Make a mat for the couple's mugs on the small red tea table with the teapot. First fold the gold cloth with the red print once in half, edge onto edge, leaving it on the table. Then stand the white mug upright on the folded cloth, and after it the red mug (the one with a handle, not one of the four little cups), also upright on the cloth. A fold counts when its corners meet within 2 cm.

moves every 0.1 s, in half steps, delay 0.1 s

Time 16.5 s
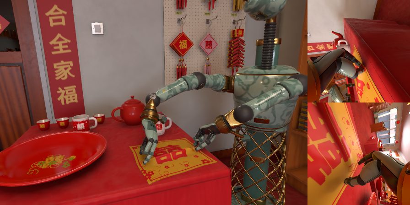C513 R492576390454587484532500405039t519504605i513574605m505536562e548522442 L540579407439575477538502407000t512466602i514455603m505462553e622524403

hold
hold
Rt499500500
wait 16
R506510501
R511518504502500501500
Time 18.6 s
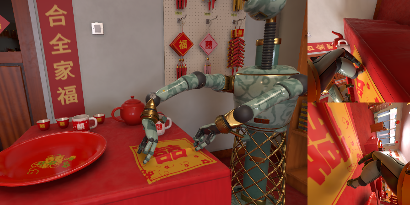C513 R492576390454587484532500405038t513505604i513574605m505536562e548522442 L540579407439575477538502407000t512466602i514455603m505462553e622524403

R510520503
R504518500
R502512501
hold
hold
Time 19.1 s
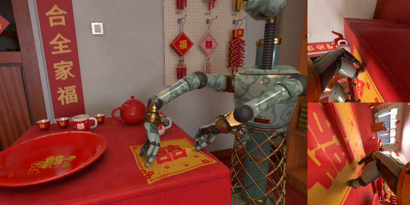C513 R494579390453587484532500405038t512504604i512573605m505536562e549522441 L540579407438575476538502407000t512466602i514455604m505462553e622524403

Rt501504500i501496500
Rt501505500i501495500
hold
Rt502505500i502494500
Rt502505500
hold
Rt502505500i501494500
Rt502505500
hold
Rt502505501i501494501
Rt502505501i502494501
hold
Rt502499500i502495500
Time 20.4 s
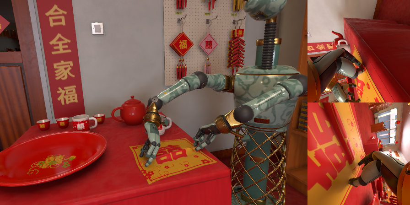C513 R494579390453587484532500405031t510510605i511570605m505536562e549522441 L540579407438575476538502408000t512466602i514455604m505462553e622525403

R499510502503500499500
hold
Ri501495500
hold
Ri502495500
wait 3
Rt502506500i502494500
Rt503521497i503479497m500500498
Rt504534491i505466490m500500497
R498510503t505537487i506462486
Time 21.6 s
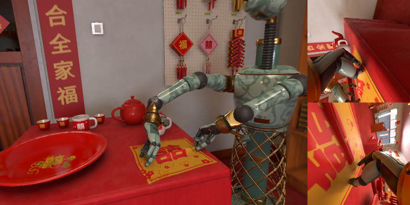C513 R494579390454587484533500405026t511513604i511566605m505536562e549522441 L540579407438575477538502407000t512466602i514455604m505462553e622525403

Rt504528488i505471487m500500497
Ri503484493m500500497
Rt504519491i502484492
Rt505520490i503483490m500500497
Rt503493505i498509506m500500505
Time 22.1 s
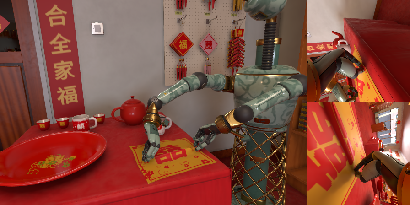C513 R494580390454587485532501405000t510536599i516540600m506536557e549522441 L540579407438575477538502407000t512466602i514455604m505462553e622524403

Rt504493505
Rt504496504i498508505
Rt503503501i499504503
R498502499i499503503 L498502499500500500500
Rt501505500i499502502
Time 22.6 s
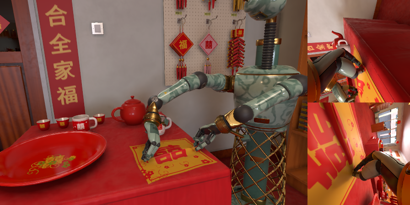C513 R494579390454587485532501405000t511531604i515541603m506536562e549522441 L540579407438575476538502408000t512466602i514455604m505462553e622525403

Rt501506500i500500501 Li506529482
Rt501507500i500498500
R502504501t501508499 Lt505471484
Rt502512497i501496499 L503502499t505470483i506529481
Rt504524489i504482491m500500498
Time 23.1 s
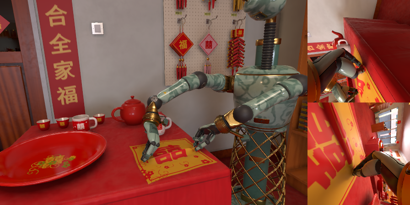C513 R494579390454587485532501405000t511533606i514541605m506536562e549521441 L540579407438575476538502408000t513466602i514455604m505462553e622524403

Rt506536480i506471481m500500497
Rt508540477i508467476 Li507530480
Rt510536479m500500497
Rt509527484i504483485m500500498
R505498503i502490492m500500498
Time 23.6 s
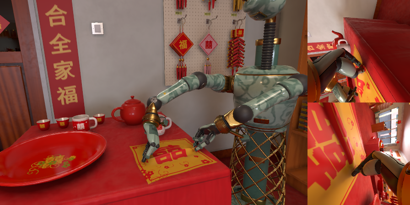C513 R493580390454588485532501405000t508550599i518521594m505539559e549522441 L539579406438575477538502408000t512466603i514455604m505462553e623524403

Ri502491492m500500498
Rt506487505i496521511m500498500
Rt505486505m500496502
Rt504487504i497519509m500496502
Rt506507497i502496498m500497500
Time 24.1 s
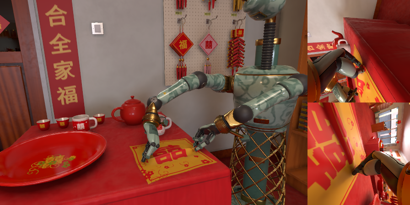C513 R493579390454587485532501405000t507545601i516529600m505540560e549521441 L539579406438575476538502407000t512466603i514455604m505462553e623524403

Rt508522490i504485490m500499498
Rt510532482i506475479
Rt511530482m500500497
Ri504485486m500500498
Ri503490491m500500498
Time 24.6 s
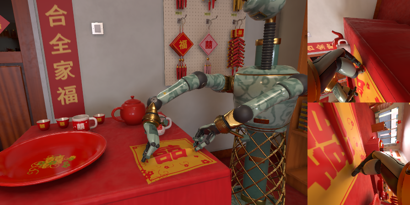C513 R493579390454588485532501405000t507549600i518521594m505541559e549521441 L539579406438575476538502407000t512466603i514455604m505462553e623524403

Rt505491504i497522512
Rt504486504m500497501
Rt504486503i498520509m500496502
Rt506509495i503494497m500497502
Rt508527486i506479485m500498499
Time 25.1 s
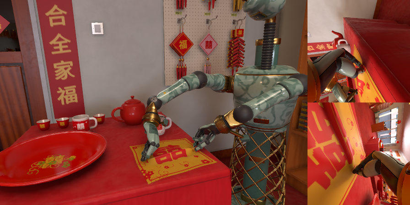C513 R493579390454587485532501405000t507542602i516533602m505540560e549521441 L540579406438575476538502407000t512466603i514455604m505462553e623524403

Rt509532482i507474479m500500497
Rt510528483i506479482
Rt510525484i504486487m500500498
Ri503488489m500499498
Rt505488505i497521511m500499499
Rt504484505i497522511m500496501
Ri498520510m500495502
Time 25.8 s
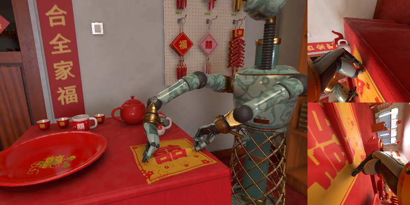C513 R493579390454587485532501405000t507550599i518523596m505543559e549521441 L539579406438575476538502407000t512466603i514455604m505462553e623524403

Rt505509495i503493496
Rt508527485i506478484m500499499
Rt509532482i507474479m500500497
Ri506480482
Rt510524485i504486488m500500498
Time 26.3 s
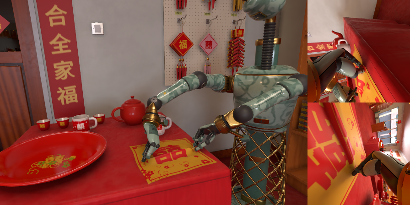C513 R493579390454588485532501405000t507550599i518523596m505540560e549521441 L539579406438575476538502407000t512466603i514455604m505462553e623524403

Rt511524485i503489490m500500498
Rt505489505i497522512
Rt504485504m500496500
Rt504486503m500495502
Rt506507495i503495497
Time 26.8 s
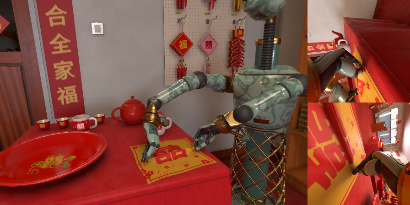C513 R493579390454587485532501405000t507546601i516529600m505542559e549521441 L539579406438575476538502407000t512466603i514455604m505462553e623524403

Rt507524489i504482488m501498500
R503496502t506515495i503490494
R503486502t504489503i499515505m500499500
R503484502t503468504i496537508
R502490501t504465504i496539506
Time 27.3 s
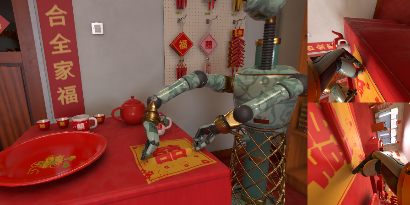C513 R493578390454587485532501405000t507543601i516533601m505538561e549520441 L540579406438575476538502407000t512466603i514455604m505462553e623524403

Rt503469503i498532504m500499502
Rt504480500i499518499m500499501
Rt503490499
R503498502
hold
